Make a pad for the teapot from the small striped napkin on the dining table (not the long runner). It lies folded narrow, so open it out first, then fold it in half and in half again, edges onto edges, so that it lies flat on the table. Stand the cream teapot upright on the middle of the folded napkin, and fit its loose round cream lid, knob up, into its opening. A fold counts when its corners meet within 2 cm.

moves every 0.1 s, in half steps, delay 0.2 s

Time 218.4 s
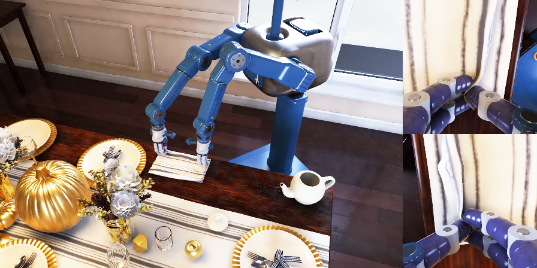C543 R447798541505599490469492405000t500492646i512502647m488503647e498700599 L497798524499600502530498595000t500506646i512495648m488495648e535666544

R521504516 L503496503
hold
hold
hold
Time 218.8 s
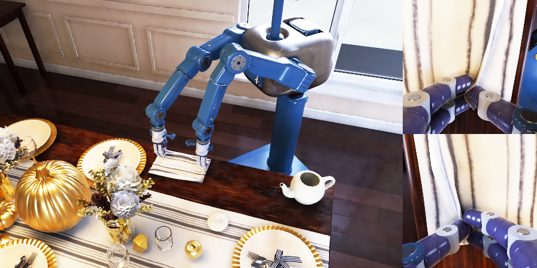C543 R447798540504599488469490405000t500492646i512502647m488503647e499700599 L497798523499600502530498595000t500506646i512495648m488495648e535666543

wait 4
Lt500486493i500513493
Rt500509495i500494496m500495497 Lt500492495i500507495m500507495
Rt500496498i500508499m500508499 Lt500505499i500494498m500494498
Rt500487500i500518500m500517500 Lt500516500i500485499m500485499
Rt500484500i500520500m500519500 Lt500518500i500484499m500484499
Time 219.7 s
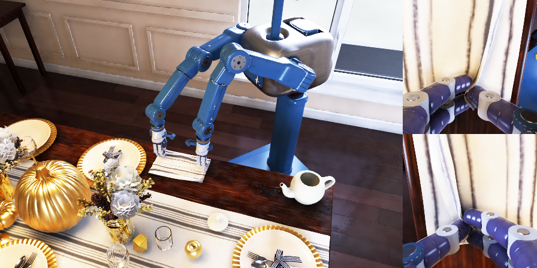C543 R447798540504599488469490405000t500492645i512503646m488504646e498700599 L497798523499600502530498595000t500506645i512493647m488494647e535666543

Li500487500m500487500
Rt500495500i500507500m500507500 Lt500506500i500494500m500494500
hold
hold
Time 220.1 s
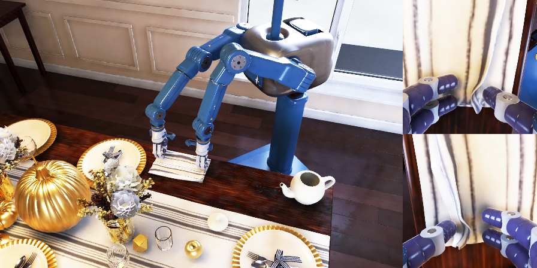C543 R447798540504599488469490405028t500477645i512522646m488522646e498700599 L497798523499600502530498595028t500523645i512479646m488479646e535666543

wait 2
R519500517502498501500 L504494500491502500500
R512494512502498505500 L506490496483502503500
R510496507499500508500 L504490491483500503500
R513500501497500507500 L501494487
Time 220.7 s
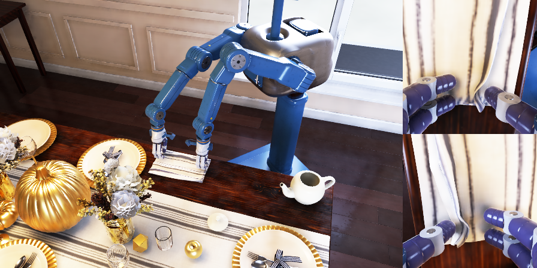C543 R446797539502599488470489405028t500477645i512522646m488522646e499699599 L497797522498600496530505595028t500523645i512478647m488478646e535665546

R515504496495500507500 L499498482496500500500
R516506494496500505500 L500502480
R516508498497500503500 L500504489
R516508507497500503500 L502504496
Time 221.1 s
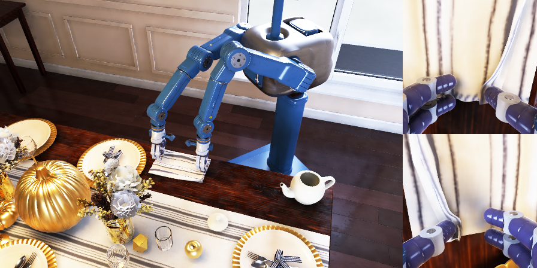C543 R444797535495599484470484406028t500477645i512522646m488522646e500699598 L497797518498600491530509595028t500523645i512478647m488478646e535666544

R520508515
R521504516
L502498505
hold
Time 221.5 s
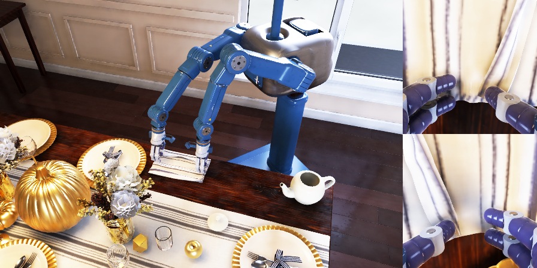C543 R443797534493598482470481406028t500477645i512522646m488522646e500699598 L497798516498600491530509595028t500523645i512478647m488478646e535667542

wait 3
L502498505
hold
hold
R520506520 L502498505
R521506522502498495500 L503500508502500501500
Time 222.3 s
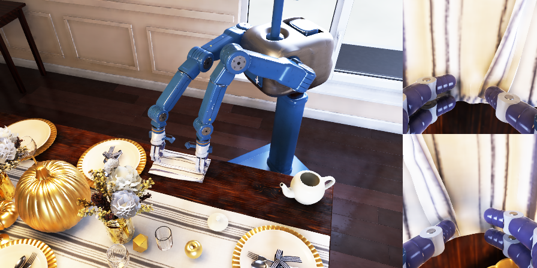C543 R443797534493598482470481406028t500477645i512522646m488522646e500699598 L496798517498600491530509595028t500523645i512478647m488478646e535667543

R525508528505498493500 L505500513
R527508534509500491500 L506500520503500499500
R528506536511500490500 L507500525
R529506539511498490500 L507500525
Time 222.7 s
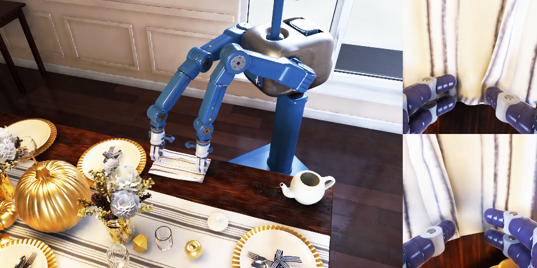C543 R443798535495599484470483406028t500477645i512522646m488522646e499701598 L497798518498600492530508595028t500523645i512478647m488478646e534667544

R527506532508498492500 L505500518502502501500
R526504525
R525502522
Rt500498501 L505498504
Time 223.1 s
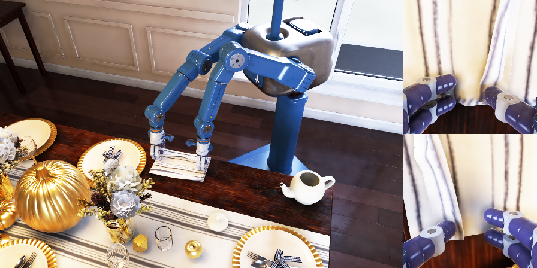C543 R444798538500599489470489405026t500479645i512522646m488522646e499704599 L497798521498600492530508595027t500523645i512478647m488478646e534667546

Rt500497501 Lt500501501
L504498506502500501500
Rt500497501 L502500505510500498500
Rt500497501 L503504503517500497500
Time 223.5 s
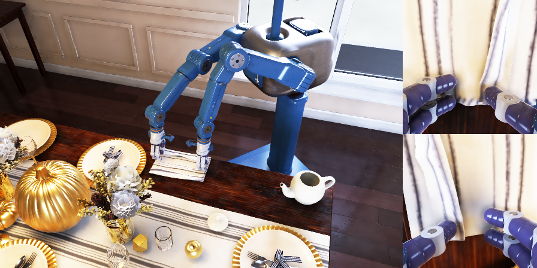C543 R444798538500599489470489405027t500478645i512522646m488522646e499704599 L497798521498600493530508595028t500523645i512478647m488478646e534667546

Rt500497501 L502502501512500497500
hold
R522502519501500498500t500497501
Lt500501500
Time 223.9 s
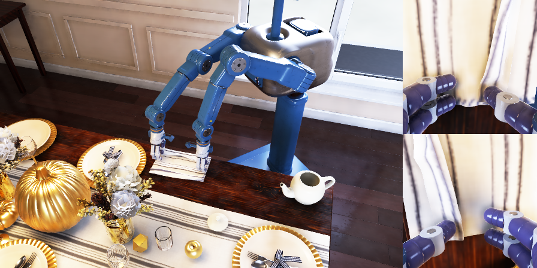C543 R444798538500599489470489405028t500477645i512522646m488522646e499704599 L497799521500600500530500595028t500523646i512478647m488478646e535668541

hold
R522502519 Lt500507500i500494500m500494500
R523504521 L503500508t500518499i500485500m500485500
R524504524 L504500511t500521499
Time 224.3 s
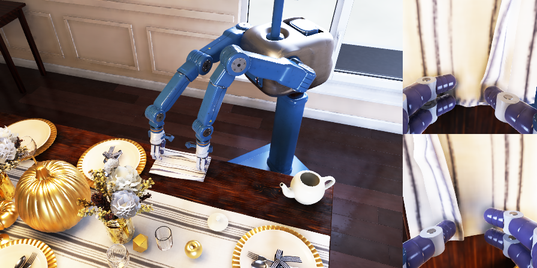C543 R444798538500599489470490405027t500477645i512522646m488522646e499704599 L498799521500600500530500595033t500525646i512476647m488476646e535668541

R525506527 L503500512t500518499i500488500m500488500
R525506527 L503500512t500504500i500492500m500492500
R524506526t500497501 L504500511t500496500i500494500m500494500
R522506525 L504500511i500503500m500503500
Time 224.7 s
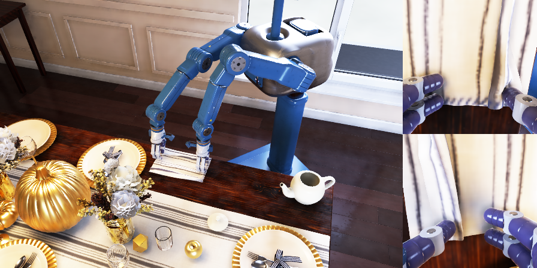C543 R444798540499599488470489405028t500477645i512522646m488522646e499700599 L498799522500600500530500595063t500544645i512464646m488464646e534668543

R522506525501500498500 L503500512499500502500t500489499i500511499m500510499
R522506525 L505500513t500484498i500517498m500517498
R523506523 L505498513
R522504520 L503498512i500509499m500509499
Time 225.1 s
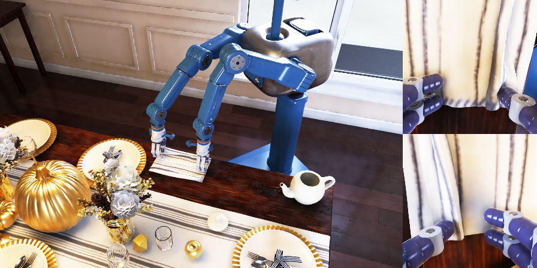C543 R445798541498599488470488405029t500476646i512522646m488522646e499697599 L498799523500600499530501595045t500533644i512471646m488470645e534667545

Rt500499500 Lt500497500i500505500m500505500
Lt500500501i500503501m500503501
R518504514 Lt500502501i500501501m500501501
Rt500500501 Lt500502501m500500501
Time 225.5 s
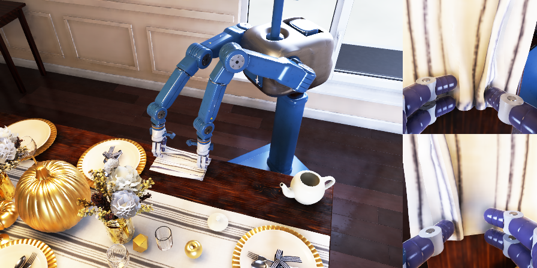C543 R445798542499599488470488405029t500476646i512522646m488522646e499696599 L498799524500600499530501595028t500525644i512480645m488479645e534667546

Rt500500501 Li500500501m500500501
Rt500501500 Lt500502501
Li500499501m500500501
R519502513
R519498513 L504498506
R517498512 L504496506
R517498512
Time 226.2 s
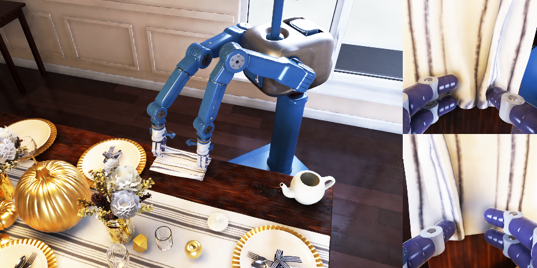C543 R445798542499599488469488405028t500477646i512522646m488522646e499695599 L498799524500600499530501595030t500527645i512480646m488480646e534667546

L504496506
R520500513 L504494506
R520502513501498498500 L504492506
L504490506
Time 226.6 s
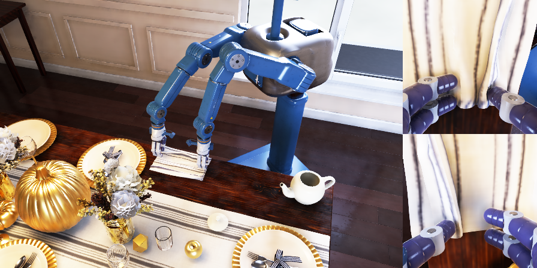C543 R445797542499599488470488405028t500477646i512522646m488522646e499695599 L498798524500600499530501595031t500527645i512480647m488479646e534667546

hold
Lt500509501i500486500m500486500
Lt500511501i500484500m500484500
hold
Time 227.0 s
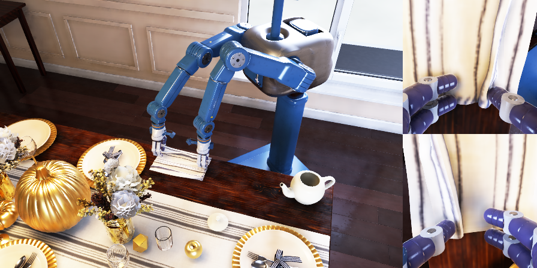C543 R445797542499599488470488405028t500477646i512522646m488522646e499694599 L498797524500600499530501595034t500528645i512477647m488477647e535666546

hold
hold
R522504519508500501500 L503494508507502499500t500493500i500507500m500506500
R525506522514500502500 L504492511510502498500t500488500i500512500m500512500
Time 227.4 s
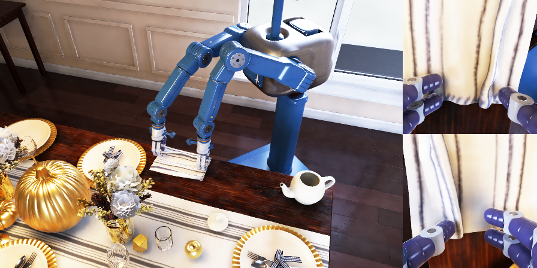C543 R445797542498599488470488405028t500477646i512522646m488522646e499694599 L498797524500600499530501595057t500538646i512464647m488464647e534666546

R525508527518500499500 L509496519510500498500t500487500i500512500m500512500
R527510534517500497500 L511498529510500498500t500497499i500502500m500502500
R526510540514500493500 L510500533510500498500t500488497i500509498m500509498
R524506539510500491500 L508502532510500498500t500495498i500503499m500503499
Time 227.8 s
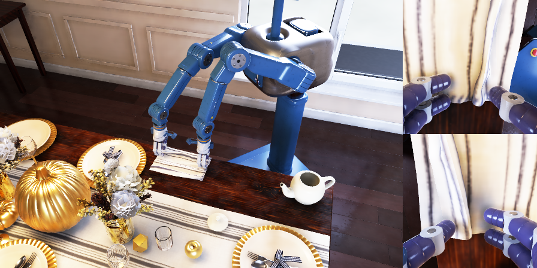C543 R447798545497600498470498405028t500477646i512522646m488522646e500695598 L499797527502600506530494595035t500526646i512475647m488474647e535666546

R522504538510500493500 L509502528512500499500t500486496i500511497m500511497
R523502536507498494500 L508500526512500499500t500502501i500500501m500501501
R522502534 L509498524510500498500t500496500i500504500m500504500
R519500530 L508496526508500497500t500506503i500497502m500497502
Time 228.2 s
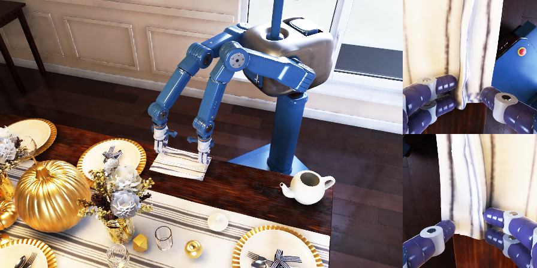C543 R448798551500600503470503405028t500477646i512522646m488522646e500694598 L500798532504599512530487595019t500517643i512481645m488481645e534667546

R516500522501500498500 L507496518507500499500i500498501
R514500513 Lt500505501
L504498506
hold
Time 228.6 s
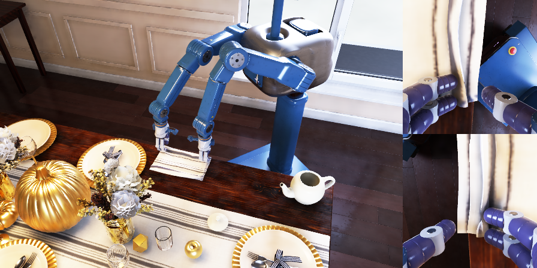C543 R449798554501600504470504405028t500477646i512522646m488522646e500691599 L501797535505598517529483594027t500522645i512479647m488478647e534667546

hold
R512496512 L506496511504500500500
R514496517 L508496517510500498500
R512498516 L509496519512502497500
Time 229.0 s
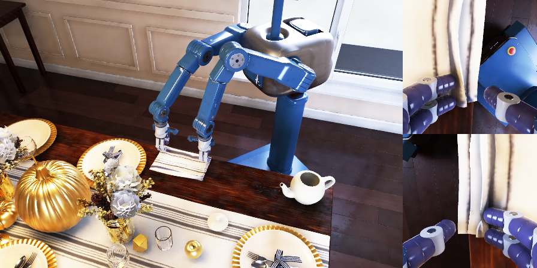C543 R449798555501600504470504405028t500477646i512522646m488522646e500691599 L502797536506598519529480594028t500523645i512479647m488478647e534667546

R511498516 L508498517512502497500
L504498511507500499500
L504496506
R509484500 L503486503
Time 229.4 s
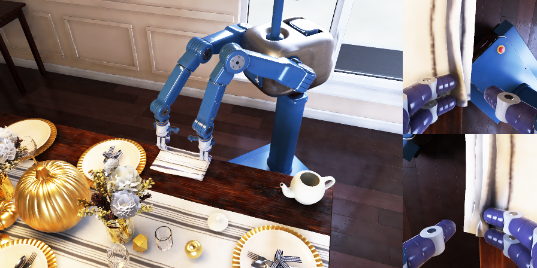C543 R449798557501600504470505405028t500477646i512522646m488522646e500688599 L502797538508597525529474592028t500523645i512478647m488478647e534668544

R507474499 L502476501
R507478499 L502480501
hold
R508496501
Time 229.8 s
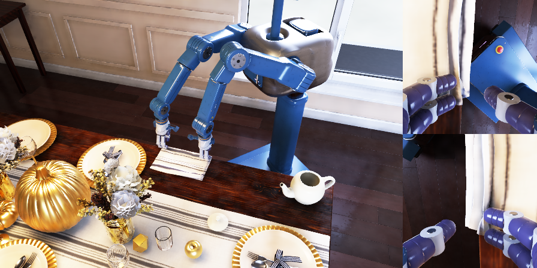C543 R450795557501600504470505405028t500477646i512522646m488522646e501686599 L502794537508597525529474592028t500523645i512478647m488478647e535665545

hold
R506494501500498500500t500501499 L503496503500498500500t500504500i500495500m500496500
R504490500498484499500t500505498i500497499m500498499 L496490500498488499500
R503484499495470498500t500502500i500498500m500498500 L486486496496476498500i500496500
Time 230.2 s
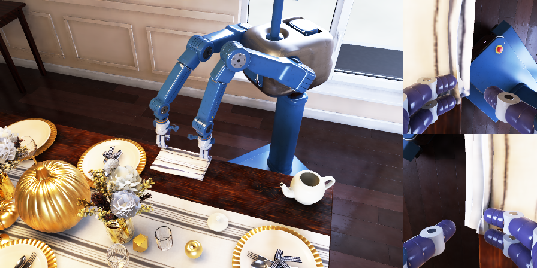C543 R449795557502600505470505405028t500477646i512522646m488522646e501686599 L502794537508597525529474592029t500524645i512478647m488478647e535665545

R499482497493464497500t500505499i500497499m500497499 L481484494496468498500
R499482497495464496500t500509497i500493498m500493498 L482484492497468497500
R500484496495464496500t500499501i500500501m500500501 L481486494495470496500
R500484496495464498500t500496501m500501501 L481488494495468498500
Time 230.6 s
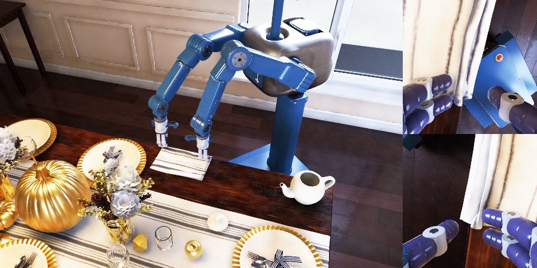C543 R448792556503600502493502400019t500483644i512519646m488519645e500685600 L498791535505597523508476597036t500527645i512474647m488474647e536664544

R502484496495464498500 L481488498496466498500
R503486497495464498500 L480490500497468497500
R505490498495464498500 L479492502496468494500
R505492498495464498500 L479494502496466494500
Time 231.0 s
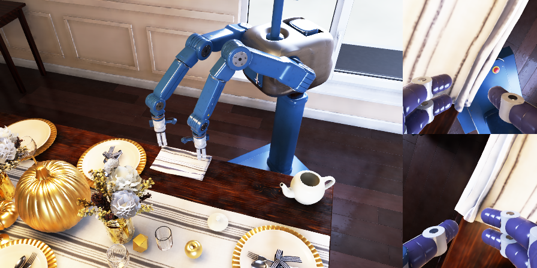C543 R446790554505600499523498403024t500479645i512520647m488520646e499685601 L492789533502598520481480596036t500527645i512474647m488474647e536664544

R506494501496466498500 L481496505496466494500
R507496503496466498500 L482496507496466494500
R510496502496466498500 L482496507495464496500
R510496502496466498500 L481498509495464496500
